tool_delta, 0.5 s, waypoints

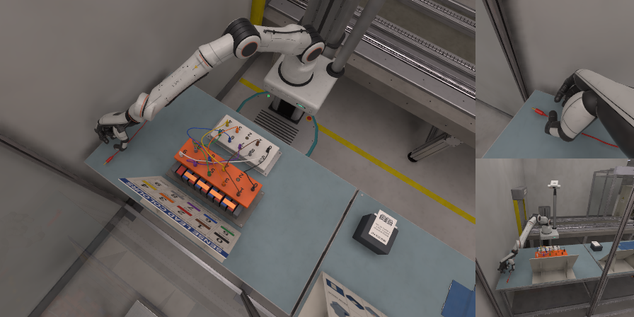R -476 1055 437, -26 85 -47, -88 0 48, 13, tips 24 43 155, 25 91 157, 9 62 105, -14 57 93, -30 55 85. Base. Camera 1113, 5 94 35, 100 -5 0

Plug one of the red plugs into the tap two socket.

R520500548500500501499t500500500i500500500m500500500r500500499l500500500
